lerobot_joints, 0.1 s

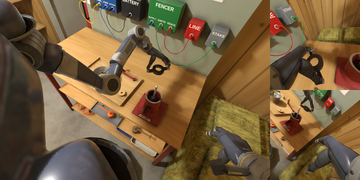R joints 83 52 -59 107 77 -94 -30, 411 -331 263, 0 0 -100, 77 64 0, 96, tips 15 -12 123, 21 106 124, 4 106 125, -13 107 122, -28 104 102. L joints -22 48 48 71 8 -91 -40, 599 108 174, -13 -33 -94, -88 47 -5, 96, tips 15 11 122, 23 -113 121, 3 -117 122, -15 -131 109, -31 -108 100. Torso joints 721. Base. Camera 128 -234 732, 39 44 -81, 79 -62 5
{"right_j1.pos": 82.9, "right_j2.pos": 52.5, "right_j3.pos": -58.8, "right_j4.pos": 107.4, "right_j5.pos": 77.4, "right_j6.pos": -93.7, "right_j7.pos": -29.7, "right_grip.pos": 100, "right_thumb_x.pos": 15.0, "right_thumb_y.pos": -12.0, "right_thumb_z.pos": 123.1, "right_index_x.pos": 21.1, "right_index_y.pos": 105.7, "right_index_z.pos": 124.2, "right_middle_x.pos": 4.0, "right_middle_y.pos": 106.2, "right_middle_z.pos": 125.3, "right_ring_x.pos": -12.5, "right_ring_y.pos": 106.7, "right_ring_z.pos": 121.6, "right_little_x.pos": -28.2, "right_little_y.pos": 104.4, "right_little_z.pos": 102.2, "left_j1.pos": -22.5, "left_j2.pos": 47.8, "left_j3.pos": 48.4, "left_j4.pos": 70.7, "left_j5.pos": 7.7, "left_j6.pos": -90.6, "left_j7.pos": -40.4, "left_grip.pos": 100, "left_thumb_x.pos": 15.0, "left_thumb_y.pos": 10.9, "left_thumb_z.pos": 121.7, "left_index_x.pos": 23.3, "left_index_y.pos": -113.5, "left_index_z.pos": 120.9, "left_middle_x.pos": 3.0, "left_middle_y.pos": -117.4, "left_middle_z.pos": 122.1, "left_ring_x.pos": -14.6, "left_ring_y.pos": -131.2, "left_ring_z.pos": 109.0, "left_little_x.pos": -31.3, "left_little_y.pos": -108.1, "left_little_z.pos": 99.9, "t1.pos": 720.6, "forward.pos": 0.0, "left.pos": 0.0, "turn_left.pos": 0.0}

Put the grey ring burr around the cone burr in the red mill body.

{"right_j1.pos": 82.9, "right_j2.pos": 52.4, "right_j3.pos": -58.8, "right_j4.pos": 107.5, "right_j5.pos": 77.5, "right_j6.pos": -93.7, "right_j7.pos": -29.7, "right_grip.pos": 100, "right_thumb_x.pos": 14.9, "right_thumb_y.pos": -11.9, "right_thumb_z.pos": 123.1, "right_index_x.pos": 21.1, "right_index_y.pos": 105.6, "right_index_z.pos": 124.3, "right_middle_x.pos": 3.9, "right_middle_y.pos": 106.2, "right_middle_z.pos": 125.3, "right_ring_x.pos": -12.6, "right_ring_y.pos": 106.7, "right_ring_z.pos": 121.6, "right_little_x.pos": -28.2, "right_little_y.pos": 104.3, "right_little_z.pos": 102.2, "left_j1.pos": -23.2, "left_j2.pos": 50.9, "left_j3.pos": 46.5, "left_j4.pos": 73.7, "left_j5.pos": 8.3, "left_j6.pos": -100.1, "left_j7.pos": -41.3, "left_grip.pos": 100, "left_thumb_x.pos": 14.2, "left_thumb_y.pos": -16.0, "left_thumb_z.pos": 125.3, "left_index_x.pos": 23.7, "left_index_y.pos": -117.4, "left_index_z.pos": 118.6, "left_middle_x.pos": 4.6, "left_middle_y.pos": -88.5, "left_middle_z.pos": 126.0, "left_ring_x.pos": -14.6, "left_ring_y.pos": -131.1, "left_ring_z.pos": 109.1, "left_little_x.pos": -31.8, "left_little_y.pos": -110.2, "left_little_z.pos": 98.2, "t1.pos": 720.5, "forward.pos": -0.2, "left.pos": 0.0, "turn_left.pos": 0.0}
